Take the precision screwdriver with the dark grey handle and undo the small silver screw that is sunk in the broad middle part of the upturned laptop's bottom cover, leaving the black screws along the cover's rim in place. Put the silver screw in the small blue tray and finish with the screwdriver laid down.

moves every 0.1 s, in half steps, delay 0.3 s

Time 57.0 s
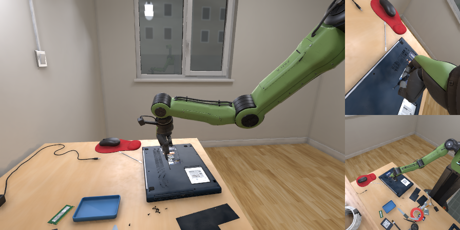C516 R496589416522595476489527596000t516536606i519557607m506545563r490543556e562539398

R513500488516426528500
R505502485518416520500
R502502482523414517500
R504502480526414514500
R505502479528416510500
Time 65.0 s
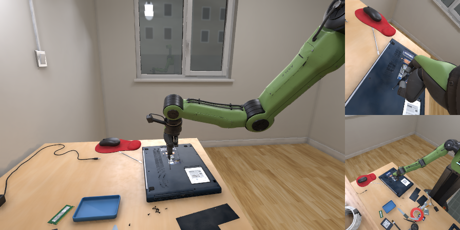C516 R499589416503598483487518598000t518535606i519557607m506545563r490543556e575544402

R505502479528416510500
R503504476532420505500
R501506478533428501500
R500506480529440498500
R502506482525454497500
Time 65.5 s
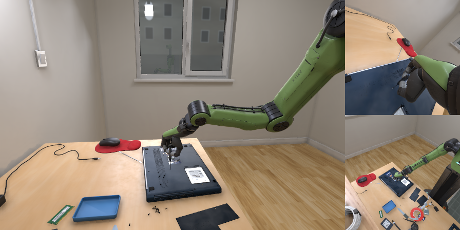C516 R500589413496600502425495566000t518535606i519557606m506545563r490543556e594546408

R500506490515472499500t502520488i505480485
R501504496
hold
hold
R493506492511488488500
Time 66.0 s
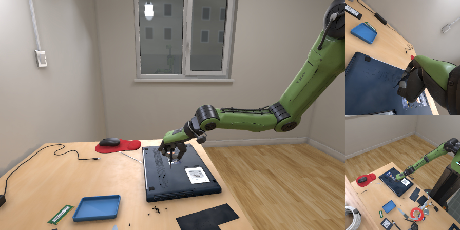C516 R500589409492597521404487524000t518535606i519557607m506545563r490543556e600546409

R485506486520482474500
R473508492513498460500
R466506507498524454500
R469504520483552464500
R477504528478572477500
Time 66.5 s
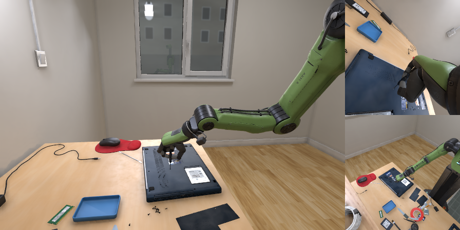C516 R499589408498596527402493517000t517535606i519557606m506545563r490543556e596548405

R491502531480582489500
R499502531484584497500
R506502530490586500500
R510502527493586503500
R515502524498586502500
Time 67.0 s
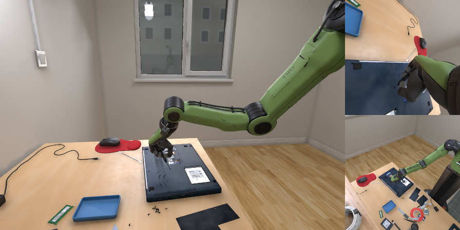C516 R494590411531595510417522552000t517535606i519557607m506545563r490543556e572544398

R518502518500586502500
R522502511505582507500
R524500503509568514500
R523500497511516525500
R518502492513460534500
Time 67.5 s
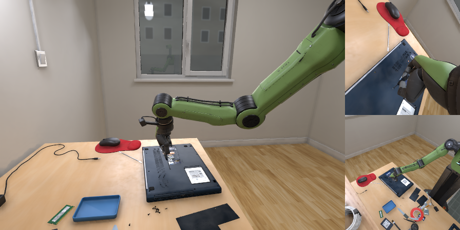C516 R496589416524594478483527595000t517535606i519557607m506545563r490543556e563539398

R513502488515426532500
R507502485517416524500
R503502484520414519500
R502502480525414516500
R505502479528414512500
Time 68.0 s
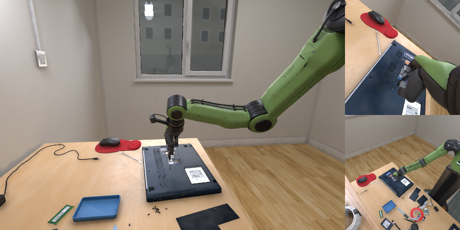C516 R499589416502599484480516597000t517535606i519557607m506545563r490543556e578545402

R503504476531414507500
R502506474536418502500
R500508471540422494500
R490510471541436474500
R477510476534456456500
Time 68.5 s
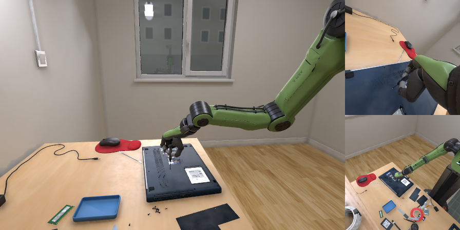C516 R500588412495600505420493559000t517535606i519557607m506545563r490543556e595546409

R465508492508500453500
R466506513486544460500
R476504527477572474500
R489502532478582487500
R499502533482584496500
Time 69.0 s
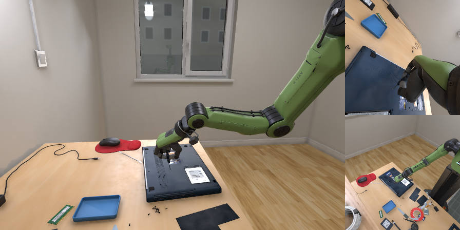C516 R497589408512595529402507520000t517535606i519557607m506545563r490543556e587549401

R504502529488586499500
R509502526491586502500
R513502523496586501500
R516502520498586500500
R519502514502582500500
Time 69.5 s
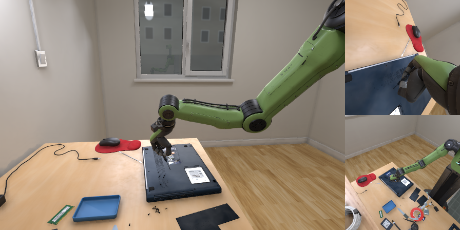C516 R494590413532594494439526575000t517535606i519557607m506545563r490543556e568542398

R521502505507560514500
R525500497512528527500
R524500493513480534500
R517500489514442532500
R509502486517420526500
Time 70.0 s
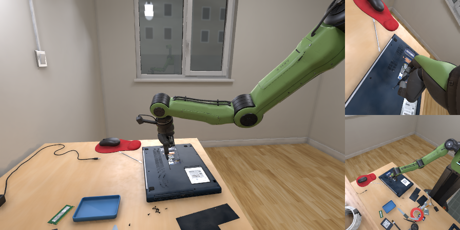C516 R497589416517595475501525597000t517535606i519557607m506545563r490543556e563539398

R503502484520416521500
R502502482523414517500
R503502478526414514500
R503504476531414509500
R504506474534418501500
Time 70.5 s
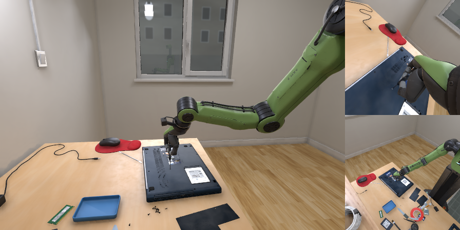C516 R500589415499600490456508589000t517535606i519557607m506545563r490543556e585546405

R500506473541420493500
R496508472540430484500
R480510477530458466500
R468510489515492452500
R464508506494530454500
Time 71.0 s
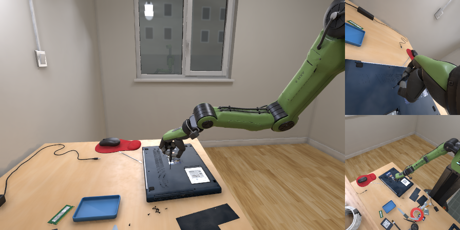C516 R500589410494599516408489538000t517535606i519557607m506545563r490543556e598546409

R473506521482560469500
R485502531479578483500
R495502534481584494500
R503502531486586499500
R509502526491586502500
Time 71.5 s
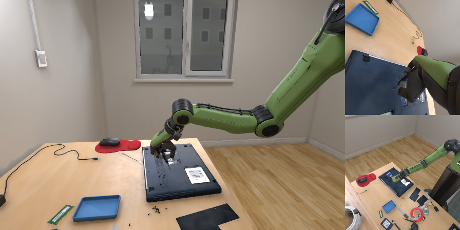C516 R494590409526595518410517540000t517535606i519557607m506545563r490543556e577547398

R513502523496586501500
R516502522498586502500
R519502516502586502500
R521502509505578505500
R522502501510536521500
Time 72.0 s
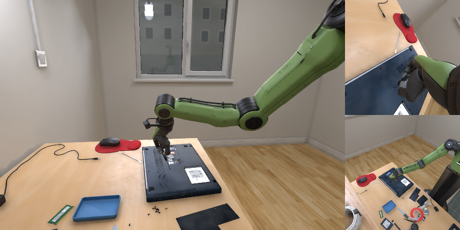C516 R495589415529594484461527588000t517535606i519557607m506545563r490543556e565541398

R522500493513486534500t502521487
R521500490515446536500
R513502487516426528500
R505502485518416520500
R502502482523414517500
